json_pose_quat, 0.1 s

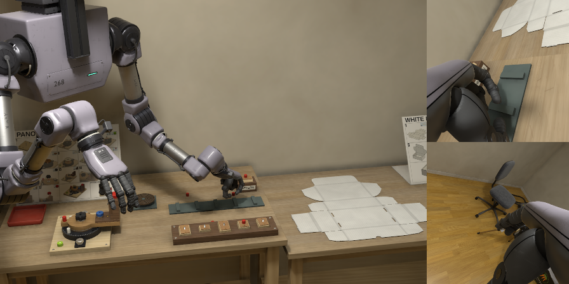R 488 -203 1243, 0 0 -100, 100 0 0, 96, tips 15 -12 123, 26 105 124, 5 106 125, -16 106 122, -40 102 103. L 303 478 896, 0 0 -100, 4 -100 0, 10, tips 15 -29 108, 22 -64 110, 5 -44 74, -11 -40 66, -27 -38 59. Base. Camera 1451 -933 1879, -61 69 -38, 76 65 -2
{"right": {"position": [0.488, -0.203, 1.243], "rotation": [0.000, -0.707, -0.707, -0.001], "gripper": 0.096, "thumb": [0.015, -0.012, 0.123], "index": [0.026, 0.105, 0.124], "middle": [0.005, 0.106, 0.125], "ring": [-0.016, 0.106, 0.122], "little": [-0.040, 0.102, 0.103]}, "left": {"position": [0.303, 0.478, 0.896], "rotation": [0.001, 1.000, 0.021, 0.002], "gripper": 0.010, "thumb": [0.015, -0.029, 0.108], "index": [0.022, -0.064, 0.110], "middle": [0.005, -0.044, 0.074], "ring": [-0.011, -0.040, 0.066], "little": [-0.027, -0.038, 0.059]}, "base": [0.000, 0.000, 0.000]}

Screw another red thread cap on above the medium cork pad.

{"left": {"position": [0.261, 0.509, 0.892], "rotation": [0.000, 0.997, 0.077, 0.000], "index": [0.023, -0.064, 0.110], "ring": [-0.012, -0.041, 0.066]}}
